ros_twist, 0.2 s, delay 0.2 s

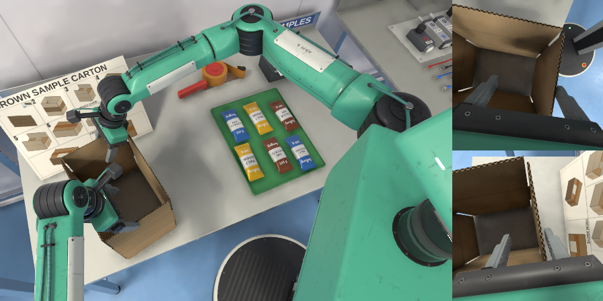R 714 -76 251, 22 34 -91, 84 -54 1, 58. L 567 57 282, -21 -32 -93, -85 53 0, 100. Base. Camera 296 197 1051, 11 -45 -88, -92 -37 7

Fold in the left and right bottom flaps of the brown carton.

right_twist: {linear: {x: -0.041, y: 0.023, z: -0.019}, angular: {x: 0.00, y: 0.00, z: 0.00}}
right_gripper: {position: 0.058}
left_twist: {linear: {x: 0.067, y: -0.039, z: -0.026}, angular: {x: 0.00, y: 0.00, z: 0.00}}
left_gripper: {position: 0.100}
cmd_vel: {linear: {x: 0.000, y: 0.000}, angular: {z: 0.00}}
